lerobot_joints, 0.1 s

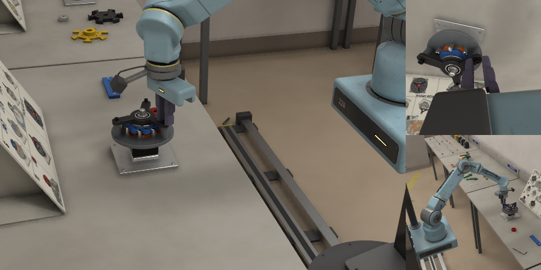R joints -27 52 -36 86 17 64 121, 644 63 116, 0 0 -100, -39 92 0, 15. Torso joints 532. Base. Camera 921 1213 743, -26 -83 -49, -96 29 2
{"j1.pos": -27.3, "j2.pos": 51.6, "j3.pos": -36.1, "j4.pos": 85.5, "j5.pos": 17.3, "j6.pos": 63.6, "j7.pos": 120.7, "grip.pos": 21, "t1.pos": 531.7, "forward.pos": 0.0, "left.pos": 0.0, "turn_left.pos": 0.0}

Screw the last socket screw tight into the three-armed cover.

{"j1.pos": -24.7, "j2.pos": 50.7, "j3.pos": -31.6, "j4.pos": 84.8, "j5.pos": 13.3, "j6.pos": 62.6, "j7.pos": 108.3, "grip.pos": 21, "t1.pos": 531.7, "forward.pos": 0.0, "left.pos": 0.0, "turn_left.pos": 0.0}
